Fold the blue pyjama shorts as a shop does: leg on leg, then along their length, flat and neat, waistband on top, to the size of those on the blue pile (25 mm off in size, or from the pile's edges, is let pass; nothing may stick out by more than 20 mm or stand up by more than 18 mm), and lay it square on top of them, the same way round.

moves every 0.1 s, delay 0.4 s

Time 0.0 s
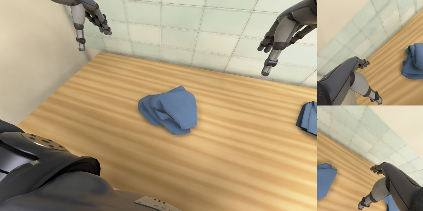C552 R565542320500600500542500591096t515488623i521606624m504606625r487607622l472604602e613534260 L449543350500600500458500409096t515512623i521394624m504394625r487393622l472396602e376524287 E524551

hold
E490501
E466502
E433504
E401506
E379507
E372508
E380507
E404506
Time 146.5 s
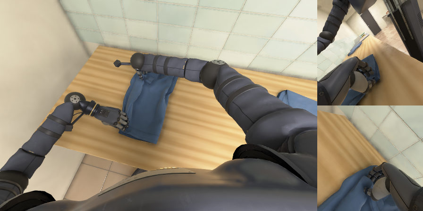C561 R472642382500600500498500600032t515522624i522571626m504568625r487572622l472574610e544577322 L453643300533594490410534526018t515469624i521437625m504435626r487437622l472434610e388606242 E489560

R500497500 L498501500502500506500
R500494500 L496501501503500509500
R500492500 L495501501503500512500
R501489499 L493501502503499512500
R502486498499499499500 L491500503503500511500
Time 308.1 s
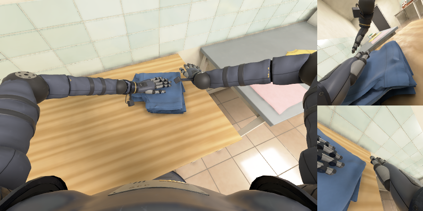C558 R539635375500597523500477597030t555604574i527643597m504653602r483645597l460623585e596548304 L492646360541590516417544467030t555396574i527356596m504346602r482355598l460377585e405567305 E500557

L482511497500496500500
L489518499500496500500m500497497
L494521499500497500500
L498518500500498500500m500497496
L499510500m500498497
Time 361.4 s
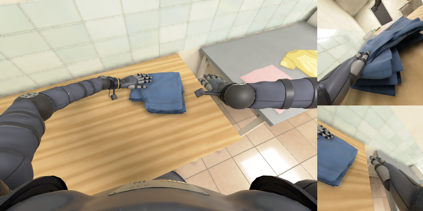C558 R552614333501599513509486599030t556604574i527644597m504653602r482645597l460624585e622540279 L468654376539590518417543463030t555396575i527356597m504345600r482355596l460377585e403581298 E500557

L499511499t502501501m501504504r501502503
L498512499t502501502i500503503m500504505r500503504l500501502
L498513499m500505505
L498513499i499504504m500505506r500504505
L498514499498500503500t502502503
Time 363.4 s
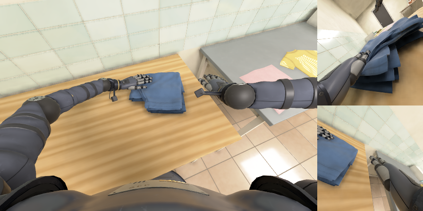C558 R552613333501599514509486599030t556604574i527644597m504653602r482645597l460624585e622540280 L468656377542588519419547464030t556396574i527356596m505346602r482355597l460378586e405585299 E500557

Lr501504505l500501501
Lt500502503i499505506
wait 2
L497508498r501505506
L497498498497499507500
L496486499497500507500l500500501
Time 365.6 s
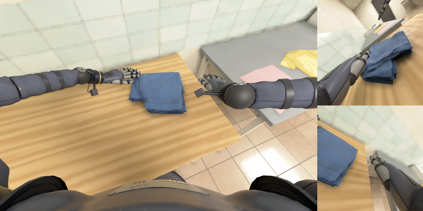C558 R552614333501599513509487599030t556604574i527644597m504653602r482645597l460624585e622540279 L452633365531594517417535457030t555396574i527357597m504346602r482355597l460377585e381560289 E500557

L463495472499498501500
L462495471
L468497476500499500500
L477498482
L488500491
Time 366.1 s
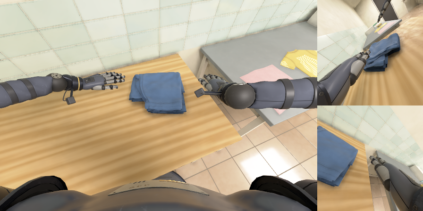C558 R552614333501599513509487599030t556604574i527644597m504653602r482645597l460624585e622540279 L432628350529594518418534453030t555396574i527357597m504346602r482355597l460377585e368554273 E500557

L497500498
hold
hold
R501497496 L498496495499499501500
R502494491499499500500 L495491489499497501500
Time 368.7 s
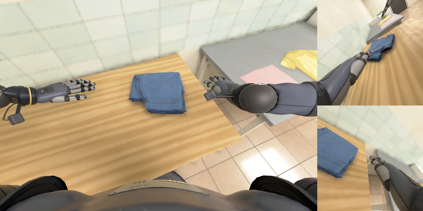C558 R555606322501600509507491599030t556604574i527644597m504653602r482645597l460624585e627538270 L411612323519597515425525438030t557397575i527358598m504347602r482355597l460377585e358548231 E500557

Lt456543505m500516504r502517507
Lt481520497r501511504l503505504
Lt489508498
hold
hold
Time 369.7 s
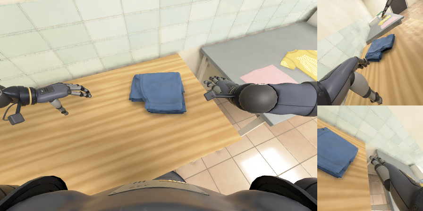C558 R555606322501600509507491599030t556604574i527644597m504653602r482645597l460624585e627538270 L411612323519597515425525438096t515512623i521394624m504394625r487393622l472395602e358548231 E500557

hold
hold
hold
hold
hold
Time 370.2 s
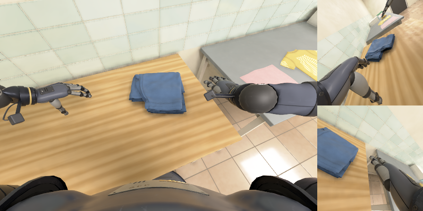C558 R555606322501600509507491599030t556604574i527644597m504653602r482645597l460624585e627538270 L411612323519597515425525438096t515512623i521394624m504394625r487393622l472395602e358548231 E500557

hold
hold
hold
hold
hold
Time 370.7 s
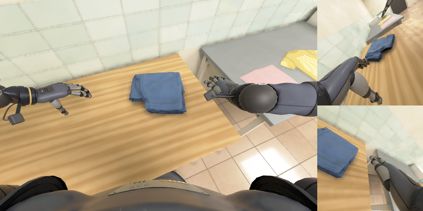C558 R555606322501600509507491599030t556604574i527644597m504653602r482645597l460624585e627538270 L411612323519597515425525438096t515512623i521394624m504394625r487393622l472395602e358548231 E500557

done
